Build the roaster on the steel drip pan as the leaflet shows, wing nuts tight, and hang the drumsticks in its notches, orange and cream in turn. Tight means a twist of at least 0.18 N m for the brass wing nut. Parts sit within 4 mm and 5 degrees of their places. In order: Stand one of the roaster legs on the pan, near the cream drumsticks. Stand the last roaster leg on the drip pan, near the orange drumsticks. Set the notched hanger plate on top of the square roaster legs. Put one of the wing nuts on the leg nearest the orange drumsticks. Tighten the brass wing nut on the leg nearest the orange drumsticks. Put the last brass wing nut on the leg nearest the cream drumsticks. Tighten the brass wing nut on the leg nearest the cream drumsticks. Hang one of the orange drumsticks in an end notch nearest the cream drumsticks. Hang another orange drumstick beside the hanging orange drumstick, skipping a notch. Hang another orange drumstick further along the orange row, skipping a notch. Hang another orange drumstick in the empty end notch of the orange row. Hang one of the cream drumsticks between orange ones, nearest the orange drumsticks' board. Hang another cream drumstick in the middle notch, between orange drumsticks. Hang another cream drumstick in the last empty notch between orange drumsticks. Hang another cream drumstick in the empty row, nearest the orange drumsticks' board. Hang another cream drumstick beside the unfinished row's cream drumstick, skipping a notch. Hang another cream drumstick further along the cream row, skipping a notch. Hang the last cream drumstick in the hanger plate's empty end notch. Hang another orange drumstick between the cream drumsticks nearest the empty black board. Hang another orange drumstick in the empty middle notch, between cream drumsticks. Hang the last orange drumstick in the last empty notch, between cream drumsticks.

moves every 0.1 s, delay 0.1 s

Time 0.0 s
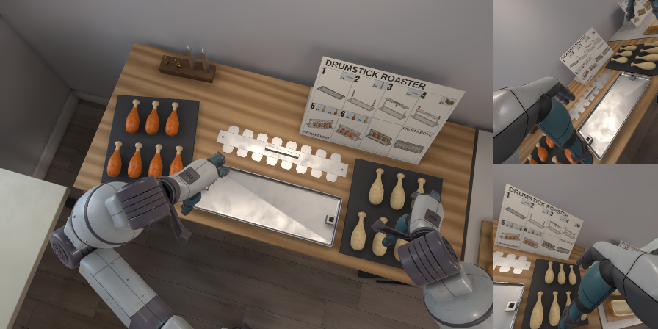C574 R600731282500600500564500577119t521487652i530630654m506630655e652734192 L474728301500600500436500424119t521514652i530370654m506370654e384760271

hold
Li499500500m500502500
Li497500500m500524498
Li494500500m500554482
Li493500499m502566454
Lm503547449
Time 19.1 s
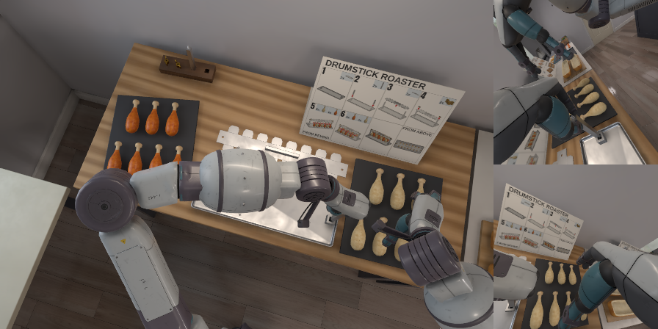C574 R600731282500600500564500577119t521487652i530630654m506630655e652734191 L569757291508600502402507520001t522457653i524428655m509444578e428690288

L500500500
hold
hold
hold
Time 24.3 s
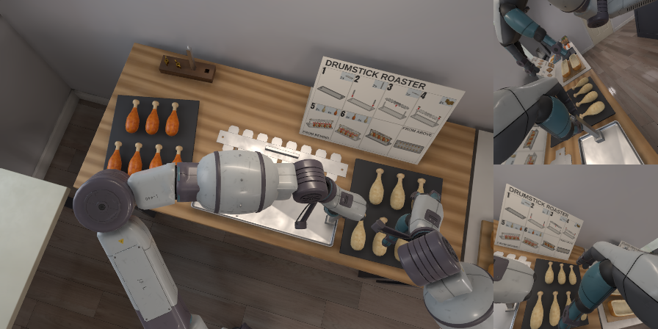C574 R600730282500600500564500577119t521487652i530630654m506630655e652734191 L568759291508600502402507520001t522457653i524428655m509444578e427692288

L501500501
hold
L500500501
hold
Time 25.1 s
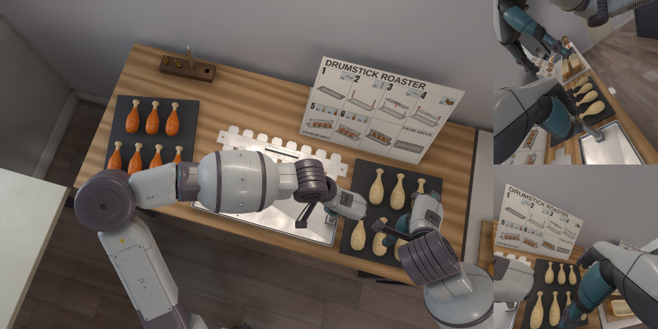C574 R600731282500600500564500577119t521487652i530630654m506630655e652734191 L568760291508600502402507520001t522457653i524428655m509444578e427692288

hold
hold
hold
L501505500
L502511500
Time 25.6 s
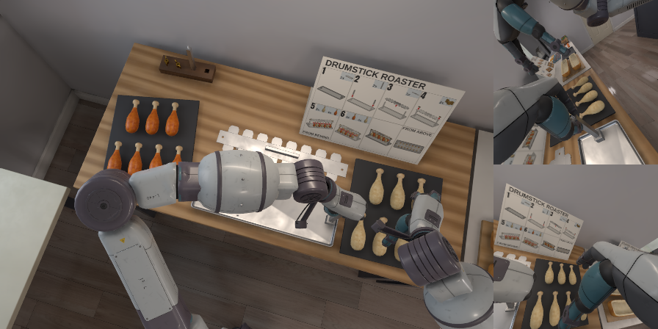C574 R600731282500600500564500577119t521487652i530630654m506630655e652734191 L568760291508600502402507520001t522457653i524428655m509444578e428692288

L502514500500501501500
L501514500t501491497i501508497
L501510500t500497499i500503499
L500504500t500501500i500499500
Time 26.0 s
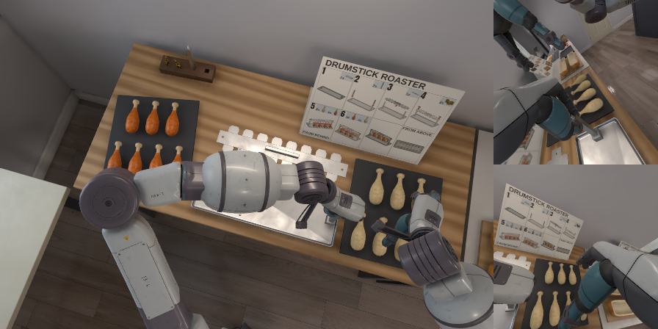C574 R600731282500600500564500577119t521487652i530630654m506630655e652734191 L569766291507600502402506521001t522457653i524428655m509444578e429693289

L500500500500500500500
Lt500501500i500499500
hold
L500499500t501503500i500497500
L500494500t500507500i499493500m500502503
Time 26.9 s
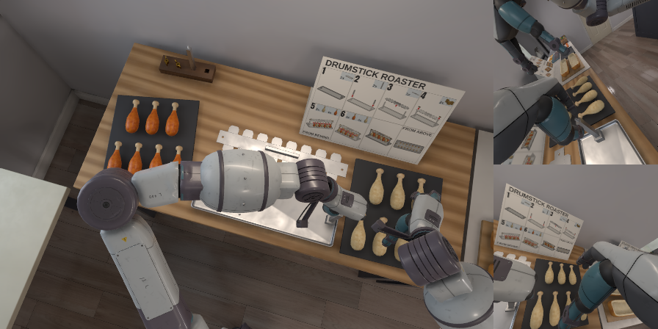C574 R600731282500600500564500577119t521487652i530630654m506630655e652734191 L569759291507600502402506521015t521467653i523418655m509446586e429692289

L501480500m500500503
L501491501m500500503
hold
Lm500500503
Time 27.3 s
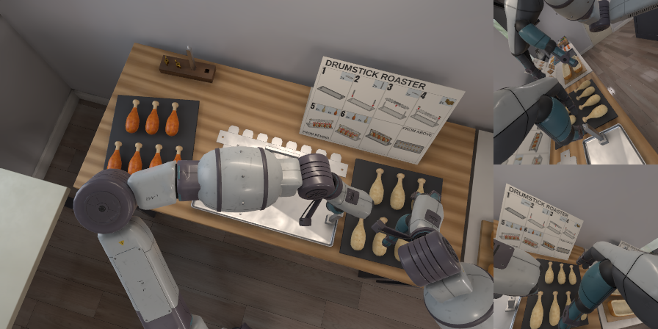C574 R600731282500600500564500577119t521487652i530630654m506630655e652734191 L569751291507600502402506521015t521467653i523417655m509445590e428690287

L500500500
L500499499
R500497500 L499496499m500500501
R500492499e499493500 L498491499e498495500
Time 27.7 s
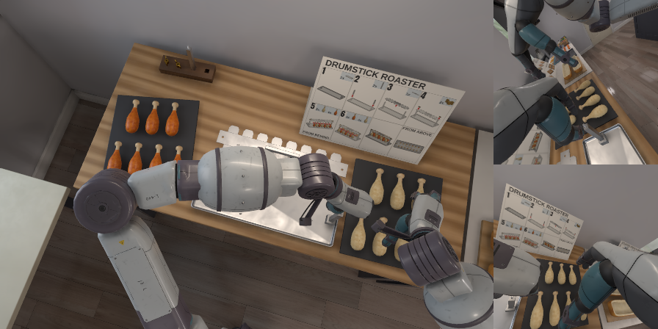C574 R600730282500600500564500577119t521487652i530630654m506630655e652734191 L569751291507600502402506521015t521467653i523417655m509445592e429690287

R499486499e498488499 L499486500e498490500
R499481499e497483498 L500482500e499486500
R499479499e497482499 L500479499e499485500
R500474500e496479500 L500474499e499482499
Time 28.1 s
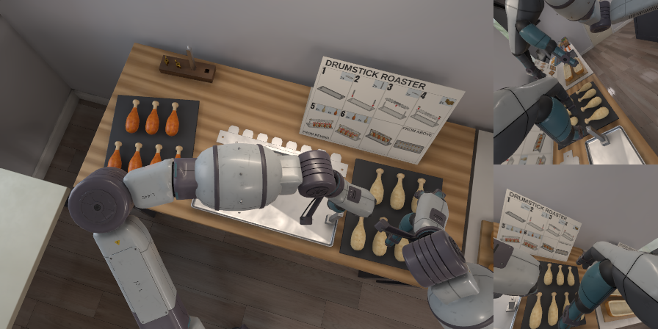C574 R600724282500600500564500577119t521487652i530630654m506630655e652729191 L568744291507600502402506521015t521467653i523417655m509446593e428686287

R500475500e496480500 L499476500e499481498
R500478500e497481499 L500478500e499482498
R500482500501500499500e498484499 L500482500e500484499
R500483501e498484499 L500483500e500483499
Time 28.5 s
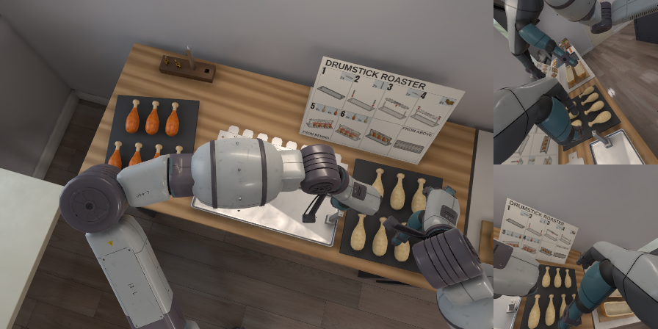C574 R600713282500600500564500577119t521487652i530630654m506630655e650720191 L568734291507600502402506521015t521467653i523417655m509446593e428678286

R500481501500500500500e497482499 L500481500e499482499
R500479500e497481499 L500478500e500481499
R499479499e497481499 L500479500e500480498
R499481499e498482499 L500481500e500481498
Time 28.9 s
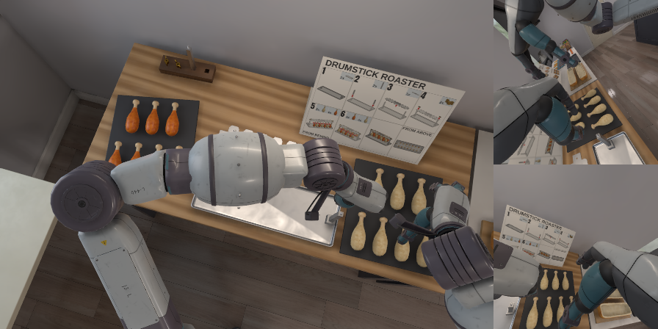C574 R600704282501600501564499577119t521487652i530630654m506630655e649713190 L568725291507600502402506521015t521467653i523417655m509446593e428670286

R500481500e497483499 L500482500e499482499
R501479501e497482499 L500479500501500499500e499480498
R500478500e497480499 L500477500e499479498
R499478499e497480498 L500478500500500500500e500478498
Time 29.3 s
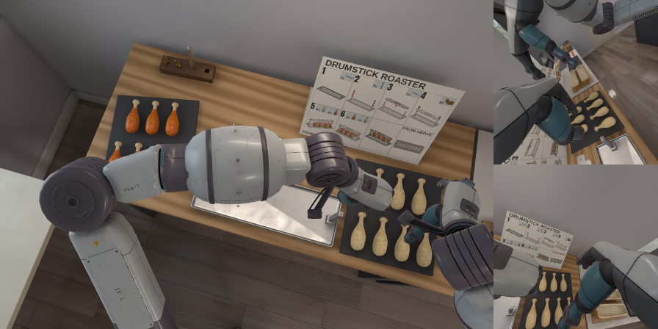C574 R600695282500600500564499577119t521487652i530630654m506630655e647705190 L568716291507600502403507521015t521467653i523417655m509446593e427662285

R500477499e497480498 L500478500e501478498
R500478500e496482498 L500479500e500478498
R500479500e496482498 L500478500e500477497
R500479500e496482498 L500479500e500477497
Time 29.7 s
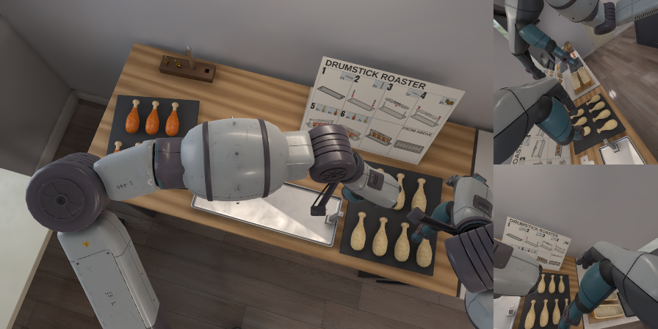C574 R599686282501600501564499577119t521487652i530630654m506630655e646696190 L568707291507600502403507521015t521467653i523417655m509445593e428652284

R500480500e495484498 L500480499e500478497
R500480500e494484498 L500480500e500478497
R500481500e494485498 L500480500e500478497
R500484501e494487497 L500484500e501479497
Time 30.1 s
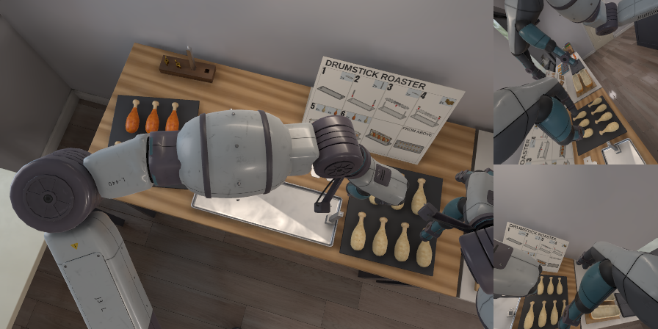C574 R599677282500600501564499577119t521487652i530630654m506630655e643688189 L568698291507600502403507521015t521467653i523417655m509446593e428642283

R501490501e494489496 L501489501e502480498
R501496501e496494495 Le502487499
R502501502e498500498 L501501501499500501500
R502504502 L500504501
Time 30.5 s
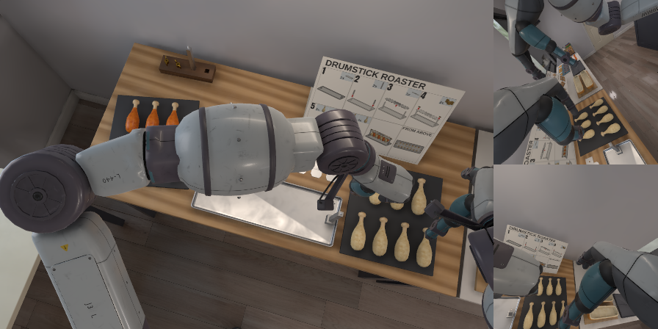C574 R599673282500600500564499577119t521487652i530630654m506630655e641683187 L568694291507600502403506521015t521467653i523417655m509445593e428634282

R501500501500500500500
R499496500500500500500
hold
hold
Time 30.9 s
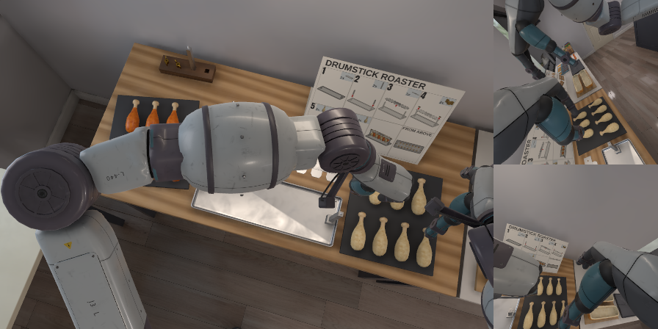C574 R600674283500600500564500577119t521487652i530630654m506630655e641685187 L569695292506600501402506521015t521467653i523417655m509445593e429635282

B500501500
B500504501
B500507502
B500509503
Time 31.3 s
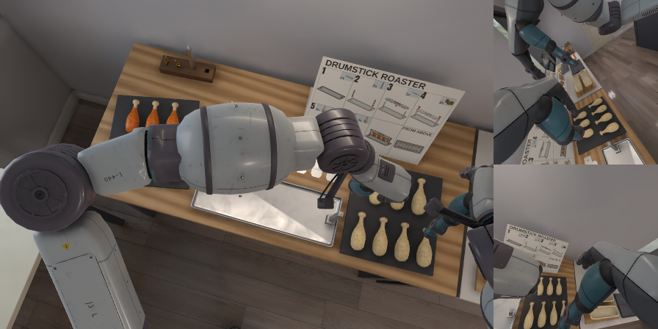C574 R599674283500600500564500577119t521487652i530630654m506630655e640684188 L568694292506600501402506521015t521467653i523417655m509446593e428635283

B500512504
B500515505
B500517506
B500519507
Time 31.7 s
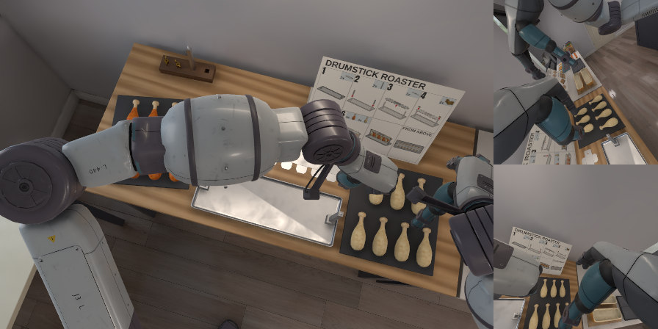C574 R593674288500600500563500578119t521487652i530630654m506630655e636684193 L561694296506600501402506520015t521467653i523417655m509445593e423634285

B500522508
B500525508
B500527509
B499529510
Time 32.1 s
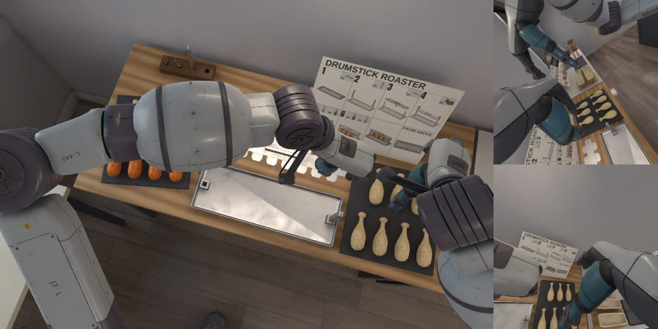C574 R582674297500600500561500579119t521487652i530630654m506630655e627684202 L550694304506600501402506518015t521467653i523417655m509445593e412634289

B499530510
B500532511
B500534511
B500535512
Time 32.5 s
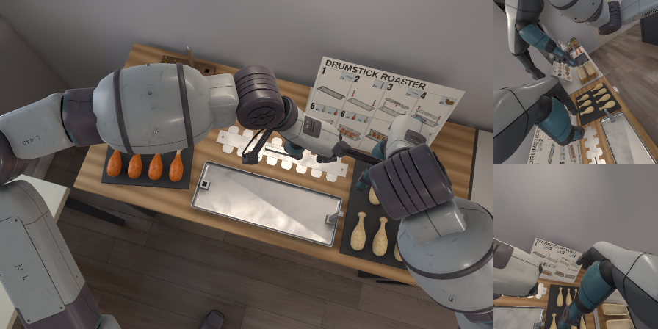C574 R566673308500600500559500581119t521487652i530630654m506630655e615684214 L534694314506600502401506514015t521467653i523417655m509445593e397635295

B500536512
B499537513
B499539513
B500539513
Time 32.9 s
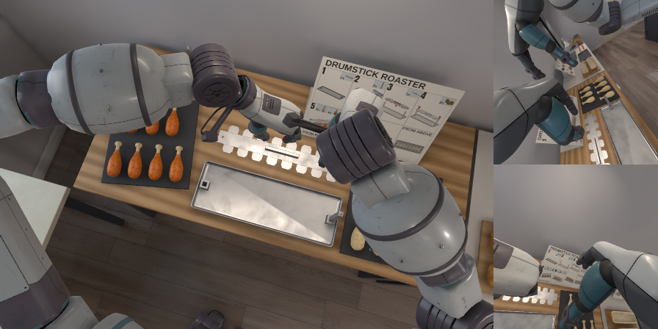C574 R547674321500600500556500583119t521487652i530630654m506630655e600684229 L515694326506600502401506511015t521467653i523417655m509445593e380634301

B500539513
B499540514
B499540514
B500540513
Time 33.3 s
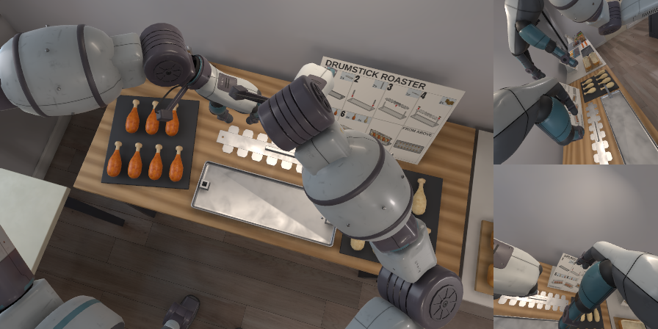C574 R526674333500600500552500585119t521487652i530630654m506630655e583684243 L494695337506600502400506506015t521467653i523417655m509445593e360635307

B500539513
B500539513
B499538513
B499537513
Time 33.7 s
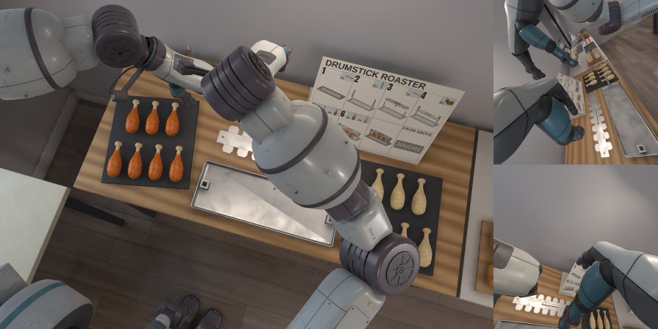C574 R505674345500600500549500587119t521487652i530630654m506630655e565684258 L472694348506600502400506503015t521467653i523417655m509445593e340635312

B500536512
B500535512
B500534511
B500532511
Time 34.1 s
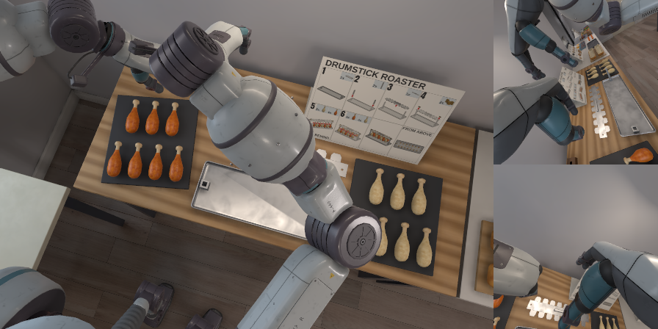C574 R485674355500600500545500589119t521487652i530630654m506630655e548684270 L452694356506600502400506499015t521467653i523417655m509445593e321634316

B500530510
B499528510
B499526509
B500524508
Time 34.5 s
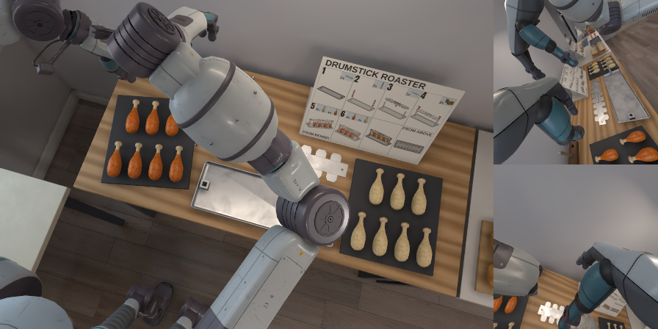C574 R468674363500600500543500590119t521487652i530630654m506630655e534684280 L436694363506600503400506496015t521467653i523417655m509445593e305635319

B500522507
B500519506
B500517506
B500514505
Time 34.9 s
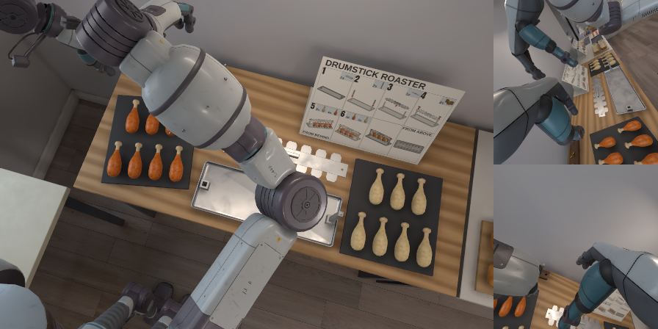C574 R456674368500600500541500591119t521487652i530630654m506630655e523684287 L424694368506600503400506494015t521467653i523417655m509445593e294635320

B500511504
B500508503
B500506502
hold
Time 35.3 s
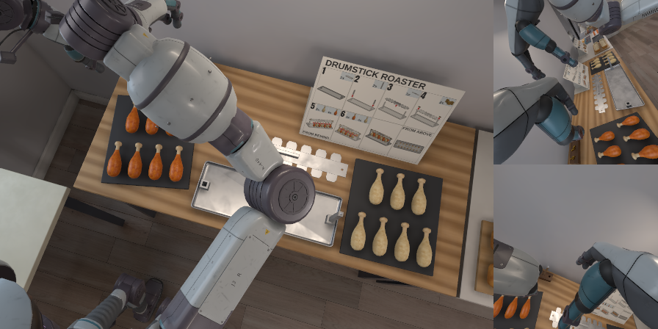C574 R450673370500600500540500592119t521487652i530630654m506630655e517684291 L418694370506600503400506493015t521467653i523417655m509445593e287635321

hold
hold
hold
hold
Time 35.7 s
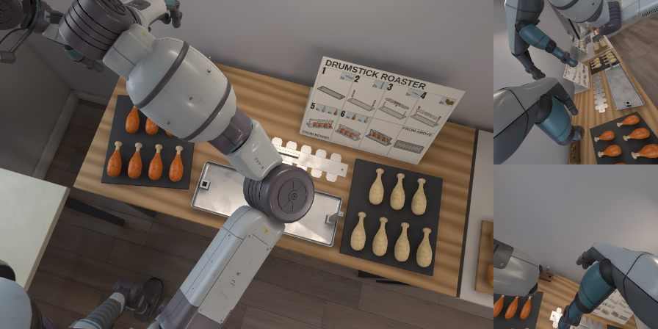C574 R451674370500600500540500592119t521487652i530630654m506630655e517684291 L418694370506600503400506493015t521467653i523417655m509445593e287635321

hold
hold
L499500501
L497500501500499500500
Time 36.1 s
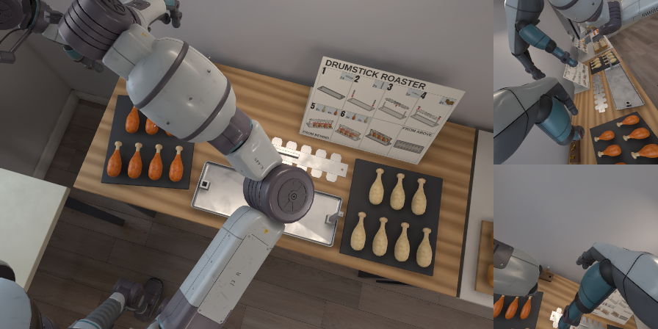C574 R450674370500600500540500592119t521487652i530630654m506630655e517684291 L418694370506600503400506492015t521467653i523417655m509445593e287634321

L493500502500498501500
L488499504501498501500
L484499505501497501500
L479500506501496501500
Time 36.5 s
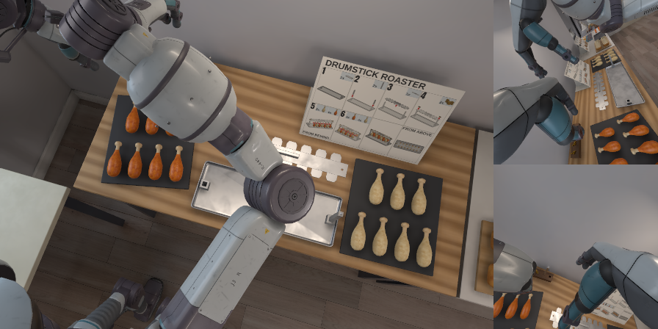C574 R451674370500600500540500592119t521487652i530630654m506630655e517684291 L414694371505600504401505490015t521467653i523417655m509445593e285635320

L476500507501495502500
L473499508501495502500
L470500508501494503500
L467501507500493503500
